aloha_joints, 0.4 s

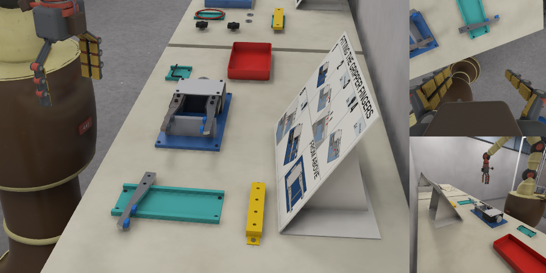R joints 39 -3 26 110 0 47 -33, 375 -279 227, -1 0 -100, -9 -100 0, 132. Torso joints 255. Base. Camera 984 -1097 691, -32 80 -50, 93 36 -1
[0.677, -0.056, 0.462, 1.918, -0.008, 0.828, -0.582, 1.00, 0.255, 0.000, 0.000, 0.000]

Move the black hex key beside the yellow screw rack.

[0.492, -0.114, 0.496, 2.009, 0.000, 0.787, -0.256, 1.00, 0.255, 0.000, 0.000, 0.000]
